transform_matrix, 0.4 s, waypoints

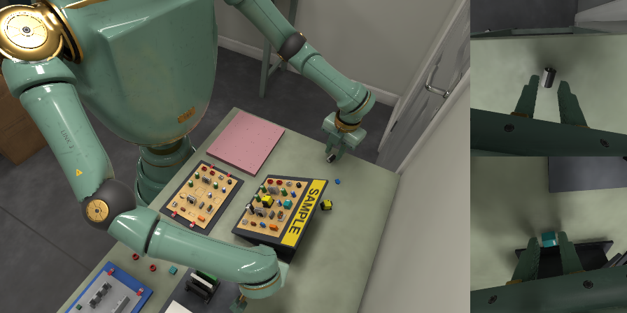R 525 -120 829, -16 38 -91, -92 -38 0, 27. L 470 288 841, 0 -1 -100, 100 -6 0, 27. Base. Camera 648 -369 1585, -41 47 -79, 74 67 1
right matrix: 0.348 -0.925 -0.156 0.525 -0.844 -0.381 0.377 -0.120 -0.408 0.001 -0.913 0.829; gripper: 0.027
left matrix: 0.055 0.998 -0.004 0.470 0.998 -0.055 -0.005 0.288 -0.006 -0.004 -1.000 0.841; gripper: 0.027
base: 0.000 0.000 0.000

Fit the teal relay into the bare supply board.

right matrix: 0.348 -0.925 -0.153 0.523 -0.845 -0.380 0.377 -0.116 -0.407 -0.001 -0.914 0.823; gripper: 0.026
left matrix: 0.055 0.998 -0.004 0.470 0.998 -0.055 -0.006 0.288 -0.006 -0.004 -1.000 0.841
